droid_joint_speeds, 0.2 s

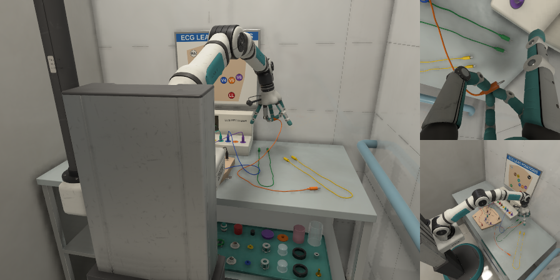R joints 14 56 57 -12 60 19, 762 -227 168, 8 -21 -97, 88 -45 17, 10, tips 0 -12 130, 100 -32 140, 7 11 131, -7 11 131, -100 -32 140. Torso joints 753. Base. Camera -580 -251 570, 91 23 -35, 23 -97 -3

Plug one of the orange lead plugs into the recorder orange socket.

[-0.30, 0.14, -0.16, -0.51, -0.51, -0.44, 1.00, 0.000, 0.000, 0.000, 0.000, 0.000, 0.000, 0.000, 0.000, 0.000, 0.000, 0.000, 0.000, 0.000, 0.000, 0.000, 0.000, 0.000, 0.000, 0.00]
